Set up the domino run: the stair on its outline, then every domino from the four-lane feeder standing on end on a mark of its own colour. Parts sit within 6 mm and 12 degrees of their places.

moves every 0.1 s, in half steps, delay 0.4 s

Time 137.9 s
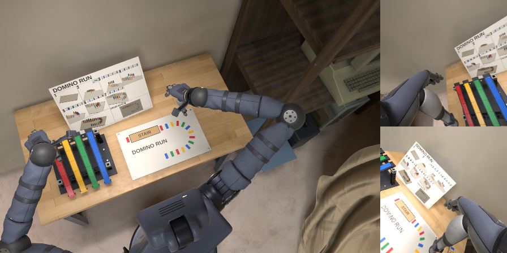C566 R511787399500600500434500575096t515488623i521606624m504606625r487607622l472604602e601717357 L396777342500600500566500425096t515512623i521394624m504394625r487393622l472396602e389764255

hold
R497492488 L508494488
R491478472 L521484470
R486464451 L533472449
R482452436 L545464433e489470464
R482446427 L551460427e490444451
R480444426 L553460426e493426441
R479446428 L553460426e498424439
R479448428 L553462426e503426437
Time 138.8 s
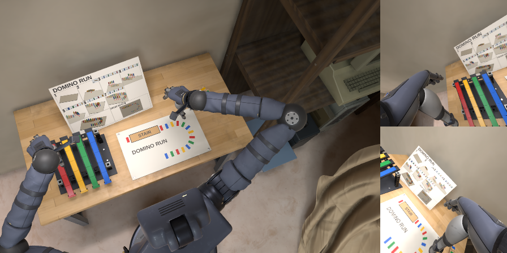C566 R508781392500600500434500575096t515488623i521606624m504606625r487607622l472604602e601715355 L401773335500600500566500425096t515512623i521394624m504394625r487393622l472396602e388764252

R479448428 L553460426e508432442
R479446428e491480482 L551460425e512440446
R479446428e489486490 L551460425e517442446
R480446431e485486495 L553460426e520448450
R481452438e484486497 L549464435e517458459
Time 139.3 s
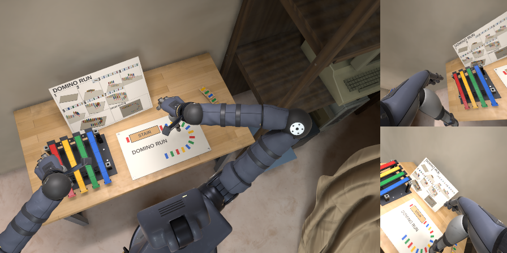C566 R502765370500600500434500575096t515488623i521606624m504606625r487607622l472604602e598702344 L417761312499600501566501425096t515512623i521394624m504394625r487393622l472396602e387742234

R485462448e484490501 L538472447e517464464
R489476468e488496506 L523482467e515474474
L511492487
hold
hold
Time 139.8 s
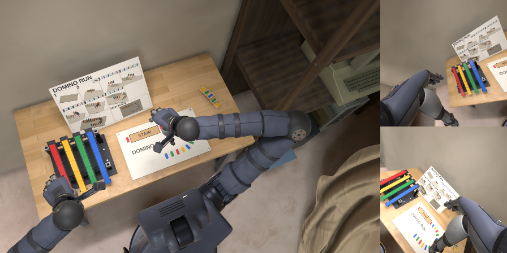C566 R497752352500600500434500575096t515488623i521606624m504606625r487607622l472604602e594698342 L430752294499600501567501425096t515512623i521394624m504394625r487393622l472396602e392730221

hold
hold
hold
L501498498
hold
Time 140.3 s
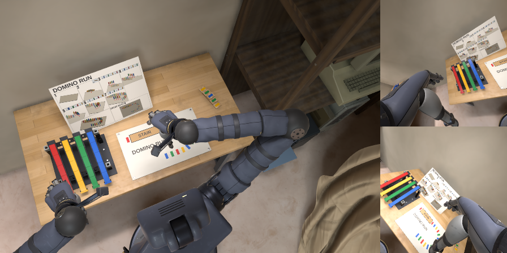C566 R496751351500600500434500575096t515488623i521606624m504606625r487607622l472604602e594698342 L431751293500600500566500425096t515512623i521394624m504394625r487393622l472396602e393728220

hold
hold
R501498498 L500498500
R500490500e500490500 L500492500e500492500
R500478500e500476500 L500478500e500478500
R500464500e500464500 L500464500e500464500
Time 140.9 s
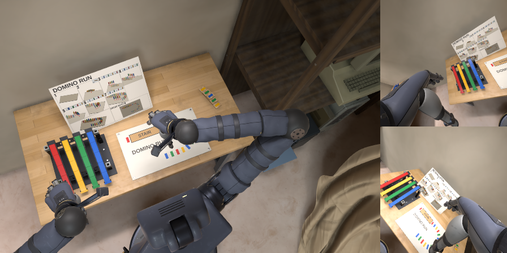C566 R496751351500600500434500575096t515488623i521606624m504606625r487607622l472604602e594698342 L431750292500600500566500425096t515512623i521394624m504394625r487393622l472396602e393728220

R501454498e501458498 L500454500e500458500
R501446498e501458498 L500448500e502454501
R500452500e500460500 L501452498e502456501
R500460500e500460500 L500460500e500460500
R500462500e500460500 L500462500e500462500
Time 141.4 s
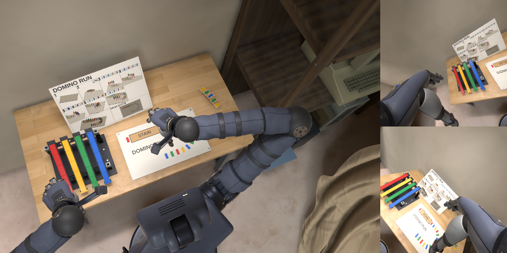C566 R496743350500600500434500575096t515488623i521606624m504606625r487607622l472604602e594691342 L431743292500600500566500425096t515512623i521394624m504394625r487393622l472396602e393721220

R500462500e500460500 L500462500e500462500
R500462500e500460500 L500462500e500462500
R500462500e500460500 L500462500e500460500
R500460500e500460500 L500460500e500460500
R500460500e500460500 L500460500e500460500
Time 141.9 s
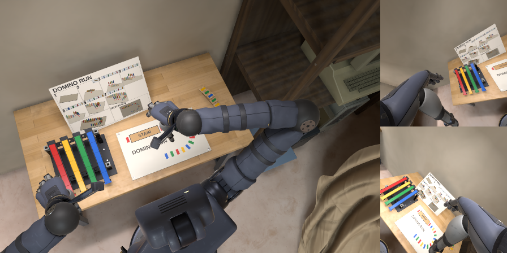C566 R496731350500600500434500575096t515488623i521606624m504606625r487607622l472604602e594680342 L431731292500600500566500425096t515512623i521394624m504394625r487393622l472396602e393710220

R500464500e500460500 L500464500e498462499
R500476500e499464502 L500476500e498468499
R500490500e499480502 Le498484499
L500498500
hold
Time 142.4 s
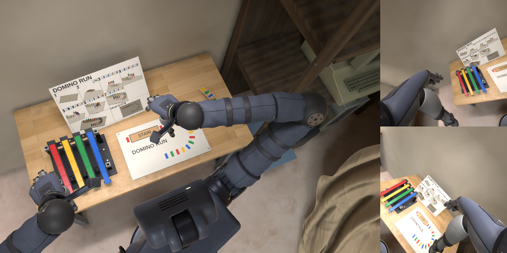C566 R496721350500600500434500575096t515488623i521606624m504606625r487607622l472604602e594669342 L431720292500600500566500425096t515512623i521394624m504394625r487393622l472396602e393699220

hold
hold
hold
B500500497
B500500491
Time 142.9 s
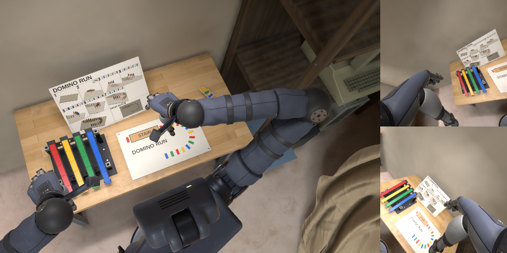C566 R496719351500600500434500575096t515488623i521606624m504606625r487607622l472604602e594667342 L431719292500600500566500425096t515512623i521394624m504394625r487393622l472396602e393697220

B500500484
B500500478
R504500502 B500500472
L502500501 B500500466
L502500501 B500500460
B500500454
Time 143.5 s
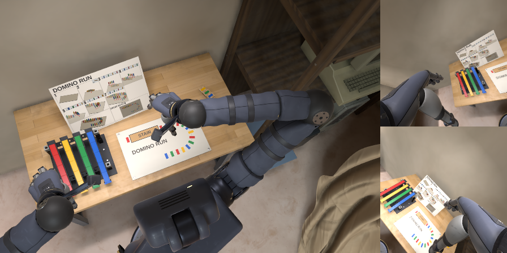C566 R499719351500600500436500577096t515488623i521606624m504606625r487607622l472604602e597667339 L432719295500600500564500423096t515512623i521394624m504394625r487393622l472396602e391697225

B500500449
B500500444
B500500440
B500500435
R503500499 B500500431
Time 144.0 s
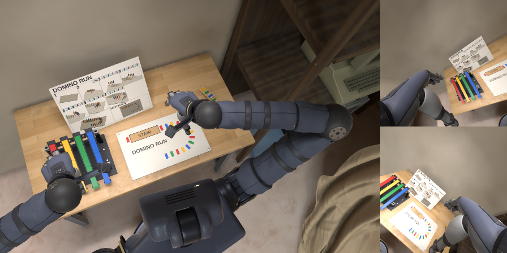C566 R514719354500600500448500585096t515488623i521606624m504606625r487607622l472604602e610667326 L439719308500600500552500415096t515512623i521394624m504394625r487393622l472396602e388697246

B500500428
L502498501 B500500425
B500500422
B500500420
L501500498 B500500418
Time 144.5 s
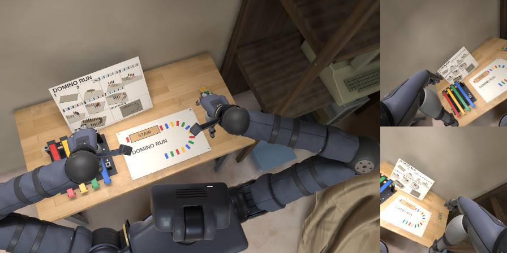C566 R535719353500600500468500595096t515488623i521606624m504606625r487607622l472604602e622667308 L452719325500600500532500405096t515512623i521394624m504394625r487393622l472396602e389697272

B500500416
B500500415
B500500415
B500500415
B500500415
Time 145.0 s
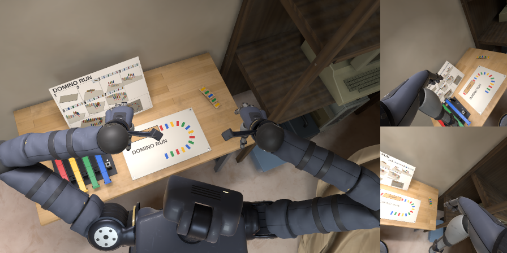C566 R566719343500600500500500600096t515488623i521606624m504606625r487607622l472604602e634667269 L478719344500600500500500400096t515512623i521394624m504394625r487393622l472396602e403697319

B500500416
B500500418
B500500420
B500500423
B500500426
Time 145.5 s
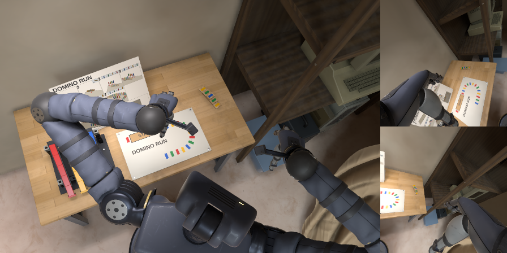C566 R591719325500600500532500595096t515488623i521606624m504606625r487607622l472604602e632667233 L508719353500600500468500405096t515512623i521394624m504394625r487393622l472396602e429697353

B500500429
B500500433
B500500437
B500500442
B500500446
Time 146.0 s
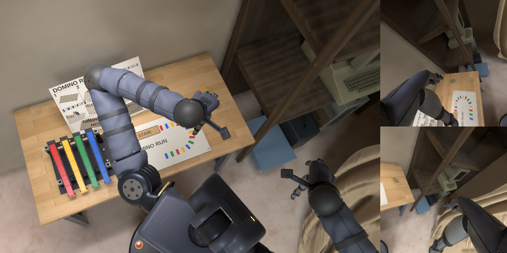C566 R608719302500600500558500581096t515488623i521606624m504606625r487607622l472604602e621667202 L537719353500600500442500419096t515512623i521394624m504394625r487393622l472396602e461697375

B500500451
B500500457
R499500502 B500500463
L497500501 B500500469
B500500475
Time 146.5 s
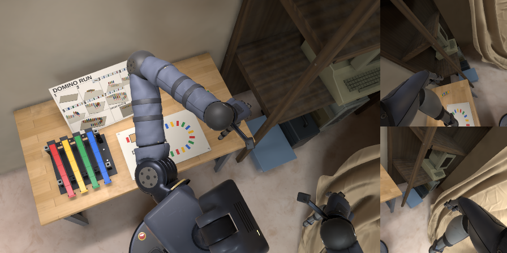C566 R616719281500600500575500566096t515488623i521606624m504606625r487607622l472604602e607667182 L558719347500600500425500434096t515512623i521394624m504394625r487393622l472396602e488697386

B500500481
B500500487
R499498502 L499500502 B500500493
B504500498
R499500502 B514500501
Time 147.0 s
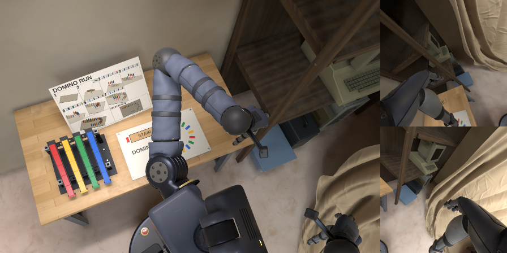C566 R619719269500600500582500557096t515488623i521606624m504606625r487607622l472604602e598667173 L569719342500600500418500443096t515512623i521394624m504394625r487393622l472396602e503697389

B527500501
B540500500
B550500500
B557500500
B561500500
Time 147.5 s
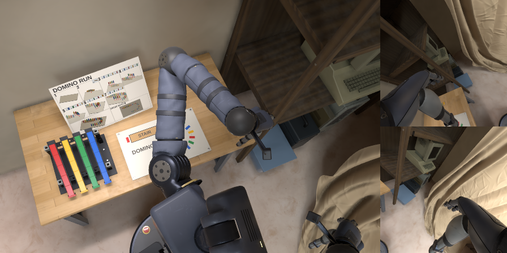C566 R621719269500600501583499555096t515488623i521606624m504606625r487607622l472604602e602667176 L572719342501600500417501445096t515512623i521394624m504394625r487393622l472396602e509697392

B561500500
B558500500
B552500500
B543500500
B531500500
